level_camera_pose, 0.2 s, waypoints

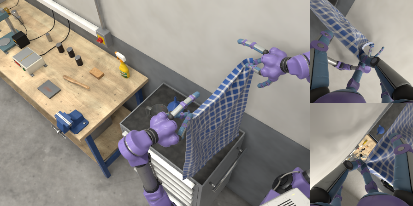R 352 962 892, -48 61 63, -76 7 -65, 0, tips 0 -8 181, 115 0 177, -1 9 183, -115 0 177. L 58 953 619, 72 34 60, -64 0 77, 0, tips 0 10 181, 115 0 177, -8 -2 180, -116 0 177. Camera 1640, -6 81 59, 100 7 0
R588741473452561563424507435000t500500500i500500500m500500500r500500500 L514738405572534560436500577000t500500500i500500500m500500500r500500500

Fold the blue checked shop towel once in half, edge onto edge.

Rt500517490i501500499m500473485 Lt500481489m508520488
